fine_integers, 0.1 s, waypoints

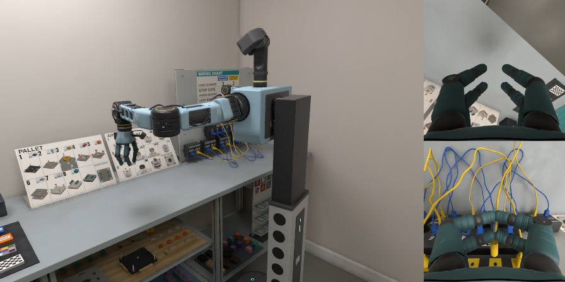R 521 -441 263, -1 0 -100, 18 98 0, 0, tips 19 -4 109, 19 6 110, -19 6 110, -19 -6 110. L 436 453 251, 1 0 -100, -42 91 0, 24, tips 18 20 131, 19 -20 131, -19 -20 131, -19 20 131. Base. Camera -538 1142 626, 58 -77 -25, -80 -60 -2
52061,-44139,26344,-2764,-31152,-9,0,1857,-444,10923,1857,561,11015,-1857,623,10977,-1857,-617,10972,43578,45270,25130,-6811,30566,29,2391,1838,2021,13105,1857,-1990,13100,-1857,-2010,13100,-1857,2016,13127,0,0,0

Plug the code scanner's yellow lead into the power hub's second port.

54461,-44477,26643,-2692,-30304,-161,0,1857,334,10352,1857,-727,9924,-1857,-562,9989,-1857,558,9985,43594,45293,25108,-6905,30593,13,2539,1882,2041,13064,1857,-2106,13073,-1857,-2052,13048,-1857,2074,13089,1,11,0
